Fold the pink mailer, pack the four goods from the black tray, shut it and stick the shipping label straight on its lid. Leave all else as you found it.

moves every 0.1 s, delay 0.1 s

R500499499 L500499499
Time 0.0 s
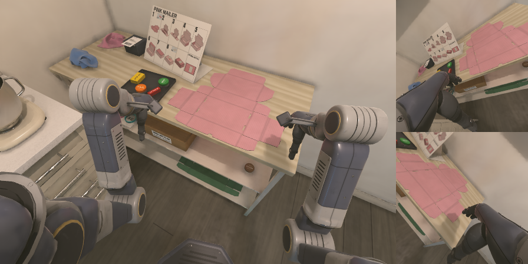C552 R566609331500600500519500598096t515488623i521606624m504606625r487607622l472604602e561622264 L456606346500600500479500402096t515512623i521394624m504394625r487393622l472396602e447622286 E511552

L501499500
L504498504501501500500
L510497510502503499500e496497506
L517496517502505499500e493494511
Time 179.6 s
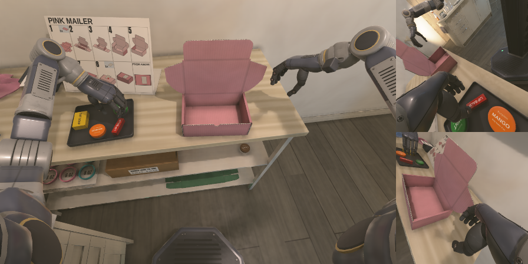C555 R570601372484599500439490578051t515514624i521580625m504580625r487581622l472583609e612572281 L418621359501600500402501521042t515482624i521425626m504425625r488424622l473422609e399588295 E500555

R531494506497516504500
R519496503498510502500
hold
hold
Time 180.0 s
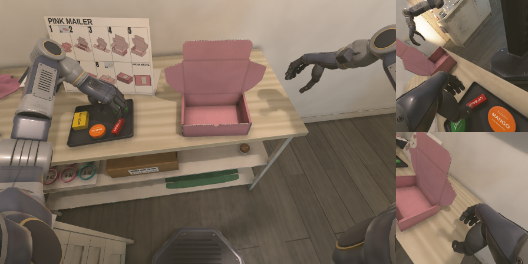C555 R580599374479598499455491589051t515514624i521580625m504580625r487581622l472583609e614570278 L418621359500600500402500520042t515482624i521425626m504425625r488424622l473422609e399588295 E500555

hold
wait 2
R499499499 L500499498
hold
hold
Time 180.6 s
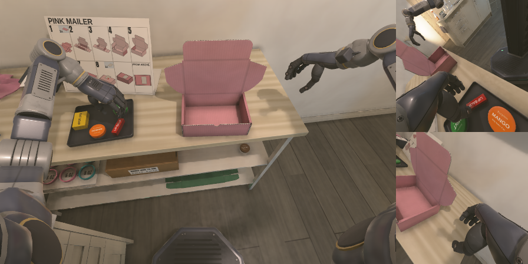C555 R580599374479598499455491589051t515514624i521580625m504580625r487581622l472583609e614570278 L418621359500600500402500520042t515482624i521425626m504425625r488424622l473422609e399588295 E500555

hold
Lt500501500i500499500m500499500
Lt500507501i501491501m500495501r500506498l500501500
Lt500518501i502484502m501484502r501522487l502516496
Lt500522500i503475499m502476501r502533467l506534482
Lt500523498i502478498m502476500r502529453l506537460
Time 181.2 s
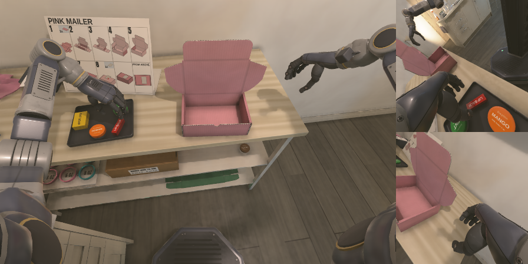C555 R580599374479598499455491589051t515514624i521580625m504580625r487581622l472583609e614570278 L418621359500600500402500520064t515493626i522413627m505415627r488438614l474432608e399588295 E500555

Lt500515497m501483498r501513461l503523458
Lr501503477
Lt500503499l500499487
Li500499500l500499496
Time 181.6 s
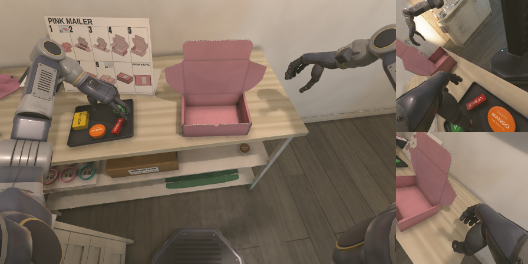C555 R580599374479598499455491589051t515514624i521580625m504580625r487581622l472583609e614570278 L418621359500600500402500520096t515511623i524395624m506394625r490460569l478462564e399588295 E500555

Lr500500498l500499497
hold
hold
hold
hold
Ll501500500
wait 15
L499503498t500490501i500505501m500506500
L499506498t500483501i500512501m500513500
